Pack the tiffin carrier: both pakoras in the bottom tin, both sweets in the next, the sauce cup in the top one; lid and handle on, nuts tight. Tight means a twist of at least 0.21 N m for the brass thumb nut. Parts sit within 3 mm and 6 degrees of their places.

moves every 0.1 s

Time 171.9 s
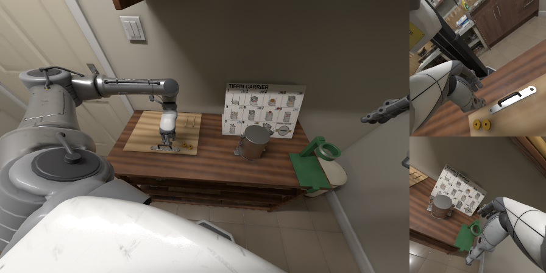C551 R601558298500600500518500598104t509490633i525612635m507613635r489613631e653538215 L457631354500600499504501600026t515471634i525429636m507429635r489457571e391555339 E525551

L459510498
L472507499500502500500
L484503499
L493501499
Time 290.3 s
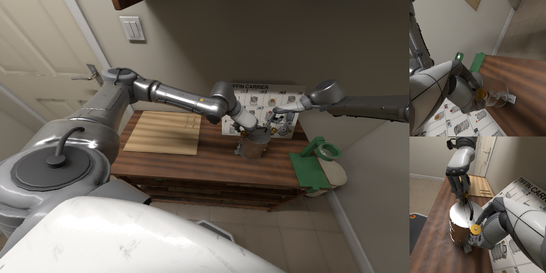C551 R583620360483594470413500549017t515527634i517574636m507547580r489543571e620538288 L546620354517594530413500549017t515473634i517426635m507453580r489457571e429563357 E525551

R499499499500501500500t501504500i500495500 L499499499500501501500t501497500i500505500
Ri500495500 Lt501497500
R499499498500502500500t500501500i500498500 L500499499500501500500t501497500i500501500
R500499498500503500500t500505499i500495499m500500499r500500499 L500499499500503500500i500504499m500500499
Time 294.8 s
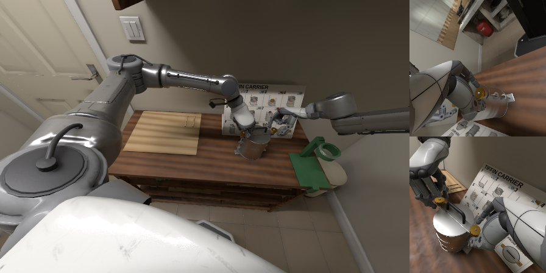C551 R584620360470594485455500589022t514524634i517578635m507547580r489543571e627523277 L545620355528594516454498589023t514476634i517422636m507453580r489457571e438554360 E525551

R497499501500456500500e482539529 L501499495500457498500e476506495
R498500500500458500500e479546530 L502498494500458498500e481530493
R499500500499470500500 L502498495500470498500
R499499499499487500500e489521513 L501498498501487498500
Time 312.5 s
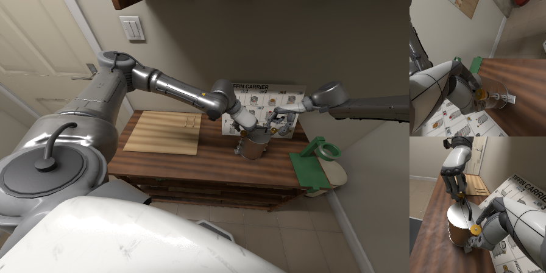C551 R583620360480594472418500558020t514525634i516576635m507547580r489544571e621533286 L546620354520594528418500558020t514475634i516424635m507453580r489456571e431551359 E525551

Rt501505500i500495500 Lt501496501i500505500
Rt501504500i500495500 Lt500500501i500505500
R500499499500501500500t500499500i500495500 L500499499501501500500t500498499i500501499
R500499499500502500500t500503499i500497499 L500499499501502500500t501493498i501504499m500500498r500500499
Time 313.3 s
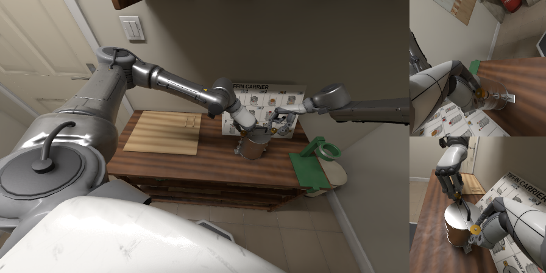C551 R583620360478594474424500565012t515530634i517569635m507547577r489544569e624531283 L546620355522594526424500565012t515469634i517430635m507453577r489456569e433548359 E525551

R501498497500530500500t501511498m500500497r500500497 L499499501500530501500t501490498i501509498m500500497r500500497
R501499496500534500500t501511497m500500497r500500497 L499499501500534500500t501490497i501510497m500500497r500500497
R501499496500535500500t501511497m500500497r500501497 L499499500499536500500t500491498m500500497r500499497
R500499496501536499500t501511497i501490497m500500497r500501497 L499499500499536500500t500490498m500500497r500499497
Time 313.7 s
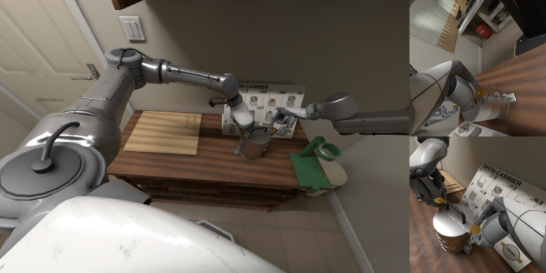C551 R584620360469594485458500591011t515531634i517569635m507547573r489544565e631525274 L545620355531594515458499591011t515469634i517430635m507453573r489456565e440551360 E525551

R500499496501536499500t501511497m500500497r500501497 L500499501500535501500t500490498m500500497r500499497
R499499496500535500500t501511497i501491497m500500497r500501497 L500499501500535501500t500489498m500500497r500499497e541507501
R499499496500535500500t500511497m500501497 L500499501500536501500t500490497m500499497
R499499497500535500500t500511497r499501499 L501499501500536501500t500489497r499499499
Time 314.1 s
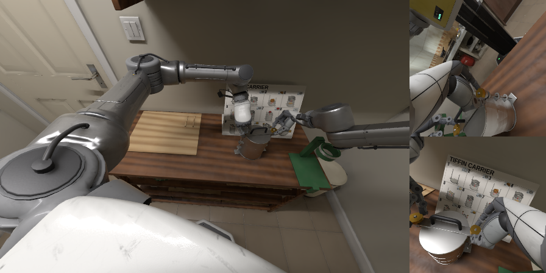C551 R584620360466594505514500599011t515530634i517569635m507547569r489546561e633522269 L545620355535594495515500599012t515469634i517431635m507452569r489454561e453555360 E525551

R498499497501536499500t500511498m500502499e496504507 L501499501501535501500t500490497
R497499497500536499500t500512498e498516509 L501499501501535501500t500490498e546500495
R497499496500533499500t501512497e496519512 L501499501501533502500t500490498
R498500497500521499500t500512497e495512511 L501499500501521502500t500490498
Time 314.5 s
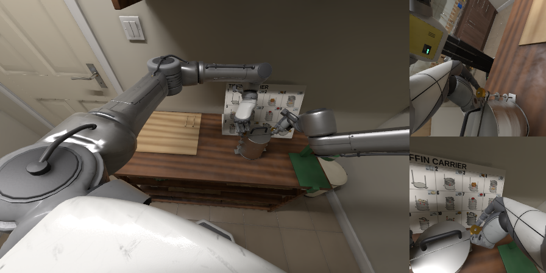C551 R584620359472594521561500579012t515531634i517569635m507549568r488546560e632526272 L546620355528594478561500579012t515468634i517430635m507452568r488454560e470555359 E525551

Rt500511497 Lt500491497
R498499499t500511497 Lt500491497
Rt500510497 Lt500491498i502511497
Rt500510497 Lt500491498
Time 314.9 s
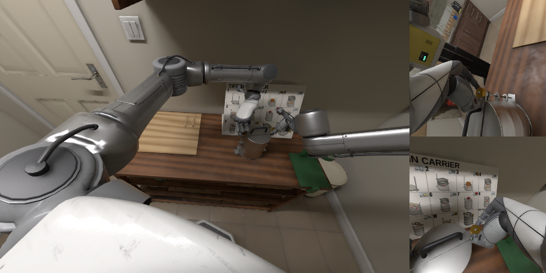C551 R584620359475594523566500575012t515531634i517570635m507549568r488546560e632526273 L546620355525594477566500575012t516468634i517430635m507452568r488454561e472555358 E525551

Rt500510497 Lt500491498
Rt500510498 Lt499491498
Rt500510498 Lt499491498
Rt500510498 Lt499491498
Rt500510497 Lt499491498
Rt500510497 L498499499t499491498
Rt500510497 Lt499491498
Rt500510498 Lt499491498
Rt500510498 Lt499491497
Rt500510498 Lt499491497
Rt500510497 Lt499491497
Rt500505499i501495499 Lt500495499i501506499
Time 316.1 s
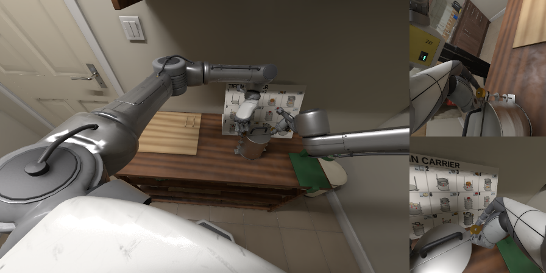C551 R583620359475594523566500575013t515531634i517570635m507549568r488546560e631526273 L545620355525594477566500575012t515469634i517430635m507452568r488454561e472555358 E525551

Rt500499500i500499500 Lt500500501i500499500
R499499500i500501500
Rt500499500 Lt500501500i500499500
R499499499500499500500i500501500 L499499499500499499500i500499500
R499499499500498500500t500499500i500501500 L499499499500498499500t500501499i500499500
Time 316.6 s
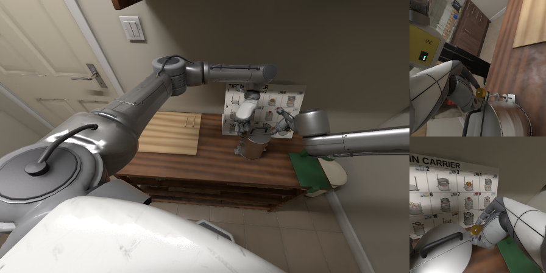C551 R583620359474594523565500576015t515529634i517571635m507549568r488546560e632526273 L545620355526594478565500576015t515471634i517428635m507452568r488454561e472555358 E525551

R500499499500496500500t499495500i500505500m500500501 L498499498500494500500t499505500i500495500m500500501
R500499500500493500500t499491500i500509500m500499505r500498505 L498499498500488500500t499509500i500491500m500501506r500502505
R500499500500485500500t498490500i499511500m500499506r501499506 L498499497500477500500t499510500i500490500m500502508r501501506
R500499501500475500500m500500506r501499506 L498499497500462500500m500502508r501501506e461500505
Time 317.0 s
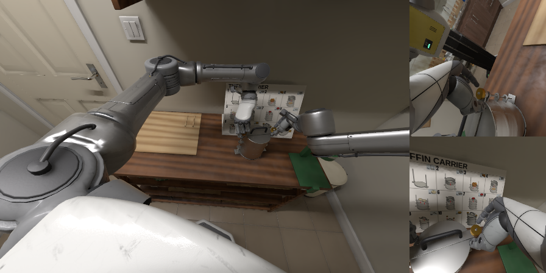C551 R583620359471594518552500586029t514520634i516581635m507548573r489545565e633526271 L545620355530594485544500590028t514480634i517418635m507453574r489455565e466555359 E525551

R501499501500469500500m500500506r501499506 L498499496500451500500m499500506r500501506
R500498501500466500500i500501500m500499505 L497498496500447499500m499499504r500501505e443495502
R500498501500466501500m500499504r500499503 L498498496500446498500t500501500e446489499
R500497502500466501500 L499499497501446499500m500500502e455481498
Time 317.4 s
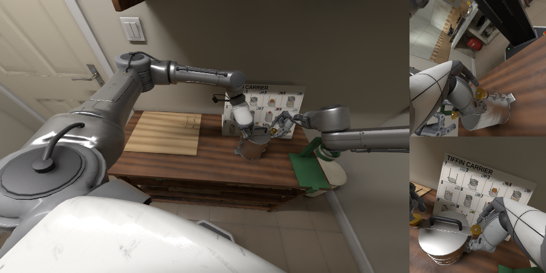C551 R584621360467594502506500600031t513518634i516583635m507547579r490544570e635525268 L545621355531594512469498595031t513482634i517417635m506453579r489456571e444553360 E525551

R501498501500473501500r500500501 L500498496500459498500
R501498500500486501500m500500501 L500498496499480497500
hold
hold
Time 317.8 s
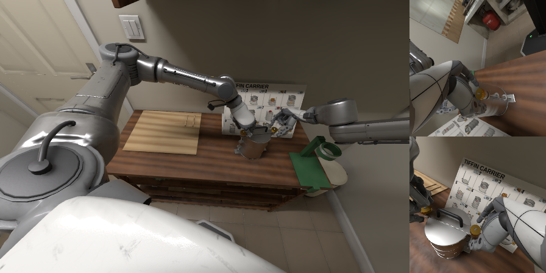C551 R584619360466594495487500599032t513518634i516583635m507547580r490544571e632521271 L545619355528594519444500583031t513482634i517417635m506453580r489456571e436546360 E525551

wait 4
L500499498
hold
hold
L500499499
hold
hold
Lt499503501i500495501m500500504
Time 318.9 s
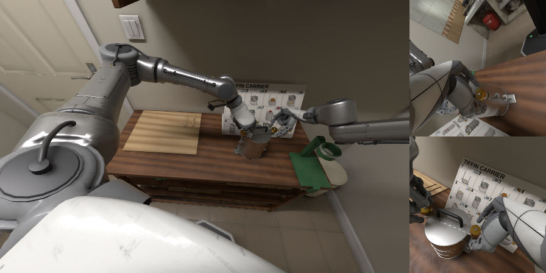C551 R584619360466594495488500599032t513518634i516583635m507547580r490544571e632521271 L546619355529594519445500583031t513482634i517417635m506453580r489456571e436547360 E525551

Lt498511502i503486502m499498522
Lt497520501i505481502m499476545
Lt497521499i508478499m500442548
Lt497517497i506485497m501439530
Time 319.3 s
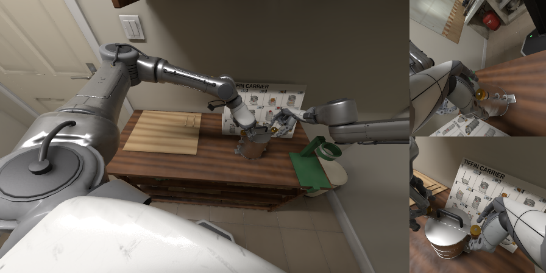C551 R584619360466594495488500599032t513518634i516583635m507547580r490544571e632521271 L546619355529594519445500583061t511497636i520399637m505443616r489456571e436547360 E525551

Li504492498
Lm501483500
hold
hold
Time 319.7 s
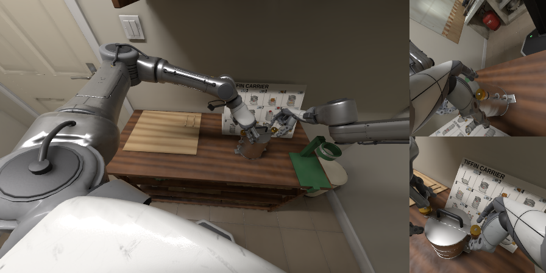C551 R584619360466594495488500599032t513518634i516583635m507547580r490544571e632521271 L546619354529594519445500583104t509510633i526388635m507388635r489456571e436547360 E525551

Rt500497500i501505501m499500504
Rt498489501i503511502m499502522
Rt497480501i505521501m498524545
Rt497480500i506520500m500557548
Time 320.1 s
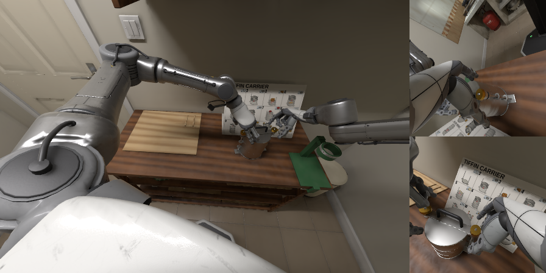C551 R584619360466594495488500599061t511502636i520600637m505558616r490544571e632521271 L546619354529594519445500583104t509510633i526388635m507387635r489456571e436547360 E525551

Rt497483498i507517498m501560531
hold
Rm501518500
hold
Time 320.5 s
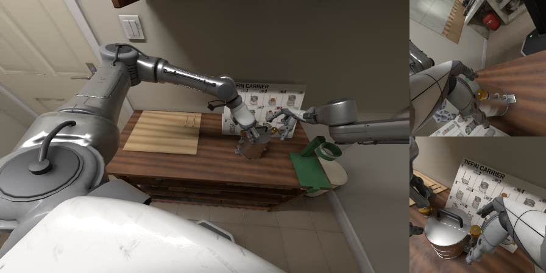C551 R584619360466594495488500599104t509490633i526611635m507611636r490544571e632521271 L546619355529594519445500583104t509510633i526388635m507387635r489456571e436547360 E525551

Rt501504501i500499500m500499500 Lt501495501i500501500m500502500
Rt501508501i500496500m500493500 Lt501492501i500505501m500505500
Rt502510501i500494500m500489500 Lt502490501i500508500m500509500
Rt502511500i500494499m500489500 Lt502490500i500510500m500510500
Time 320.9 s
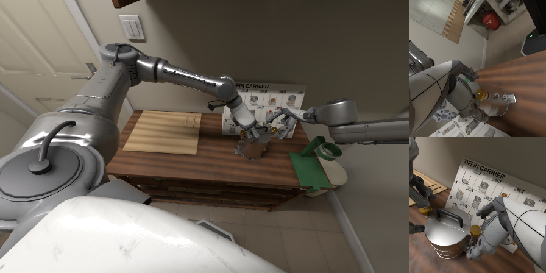C551 R584619360466594495488500599088t510499634i525604637m507603635r490544571e632521271 L546619354529594519445500583090t510501634i525395636m507394635r489456571e436547360 E525551

Rt502510500m500489500 Lt502490500i500510500m500511500
Rt502510500i500495499m500489500 Lt502490500i500510500m500511500
Rt502510500i500493500m500489500 Lt502490500i500510500m500511500
Rt502511500i500490500m500489500 Lt502489500i500511500m500511500
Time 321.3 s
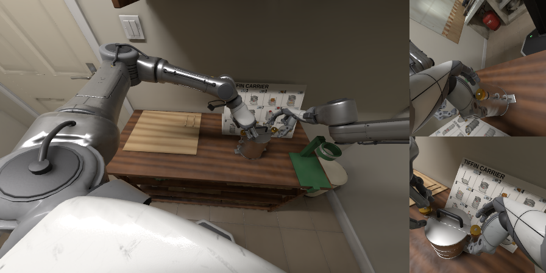C551 R584619360466594495488500599065t512512634i525596636m506590635r490544571e632521271 L546619355529594519445500583064t512488634i525408636m507408635r489456571e436547360 E525551

Rt502510500i500489500m500489500 Lt502490500i500511500m500511500
Rt502509500i500490500m500495500 Lt502491500i500511500m500511500
Rt500502500i500490500m500495500 Lt500499500i500501500m500502500
Rt500502500i500495500m500496500 Lt501488498i500506499m500506498r500500498
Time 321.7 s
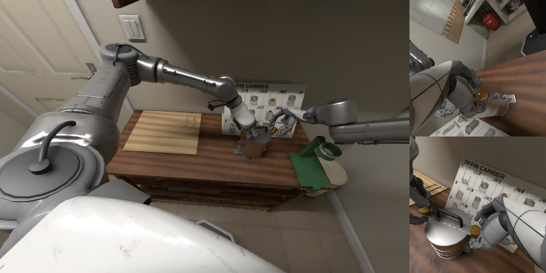C551 R584619360466594495488500599046t514521634i525584636m506582635r490544571e632521271 L546619355529594519445500583045t514479634i525418636m507419635r489456571e436547360 E525551

Rt500502500i500495500 Lt500501500i500503500m500502500r500501500
Lt500498500i500504500m500504500r500500501
Rt501511498i500493499m500495498r500500498 Lt500493499i500505499m500504499r500500499
Rt500501500i500498500m501500500r499500500 Lt500501500i500501500m500501500r500500501
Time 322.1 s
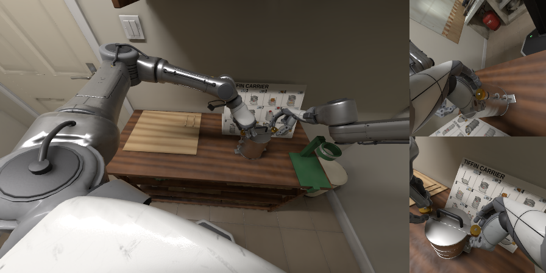C551 R584619360466594495488500599033t515527633i525577635m506576634r490544570e632521271 L546619355529594519445500583034t515473633i525424635m507423634r489456570e436547360 E525551

Rm500501500 Lt500497500i500502500m500502500r500501500
Rr500500501 Lt499504501i500498501m500498501r500500501
hold
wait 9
Rt501504500i500496500m500497500 L499499499500499500500t501496500i500505500m500503500
